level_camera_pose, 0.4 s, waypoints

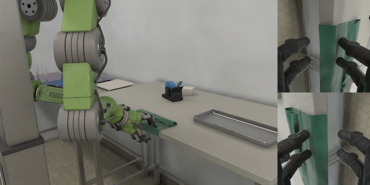R 25 447 990, 64 59 50, -46 81 -36, 43, tips 19 -29 147, 18 30 146, -18 30 147, -18 -29 147. L -76 449 1119, 64 58 50, 46 -81 36, 43, tips 19 30 147, 18 -30 147, -18 -30 147, -18 30 147. Base. Camera 1321, -1 27 96, 100 4 0
R506612498564559550454581464043t500500500i500500500m500500500r500500500 L481612530564558550546419536043t500500500i500500500m500500500r500500500 B500500500

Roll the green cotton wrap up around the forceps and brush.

R510612501564557551455582464043i500499500m500499500 L485613533564557551545418535043t500499500
